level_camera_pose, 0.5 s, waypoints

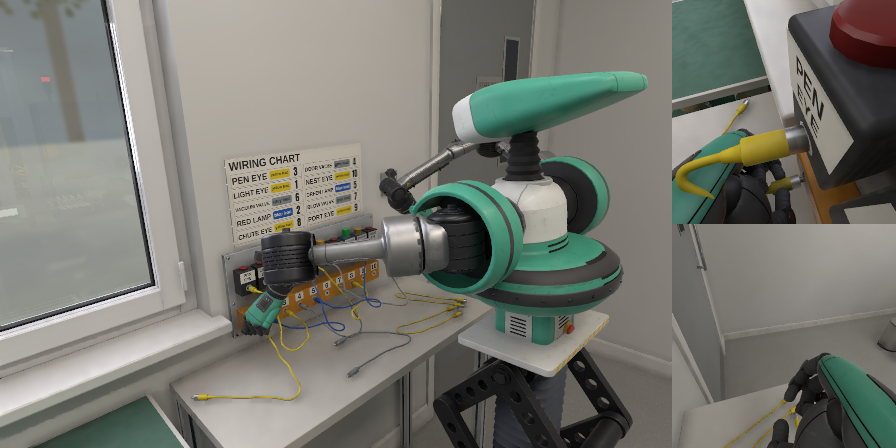R 238 383 1275, -6 85 53, 99 0 10, 10, tips 17 29 106, 17 65 108, 6 43 74, -10 40 66, -21 39 59. L -242 579 1039, -13 87 47, 67 -27 70, 0, tips 16 -37 105, 18 -60 108, 7 -45 63, -10 -43 56, -22 -42 51. Base. Camera 666, -1 27 96, 100 5 0
R560596569494585553599500510010t500500500i500500500m500500500r500500500l500500500 L439645510487587547567473570000t500500500i500500500m500500500r500500500l500500500 B500500500

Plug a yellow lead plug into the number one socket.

R559596569494585552599500511011t500500501 L438645511487587547567473569000t505480486i505520486m500500501
